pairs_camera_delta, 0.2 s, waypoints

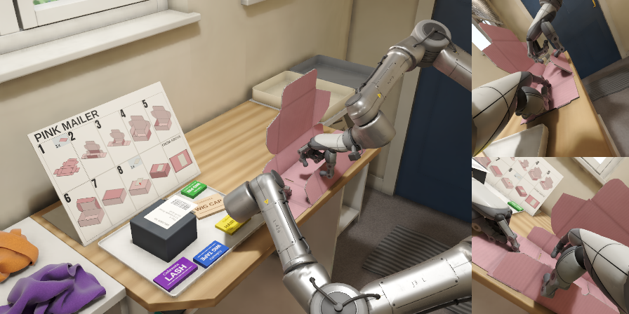R 222 38 1342, -19 75 63, -78 -50 36, 23, tips 15 23 122, 17 78 124, 7 47 80, -11 43 71. L 110 152 1298, 17 61 78, -40 76 -51, 0, tips 27 -86 102, 31 -119 131, 5 -43 69, -10 -40 63. Base. Camera 1591, 0 -85 -52

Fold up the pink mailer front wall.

R: position x=+16 y=+8 z=-9 rotation rx=-1.0 ry=+0.8 rz=-1.3 grip=-1 thumb thumb_x=+0 thumb_y=+0 thumb_z=+0 middle middle_x=+0 middle_y=+0 middle_z=+0 ring ring_x=+0 ring_y=+0 ring_z=+0 | L: position x=-1 y=+11 z=+5 rotation rx=-2.3 ry=-0.6 rz=+1.3 thumb thumb_x=+0 thumb_y=+0 thumb_z=+0 index index_x=-2 index_y=+26 index_z=+6 middle middle_x=+0 middle_y=+1 middle_z=+0 ring ring_x=+0 ring_y=+0 ring_z=+0 | base forward=+0 left=+0 turn_left=+0.0
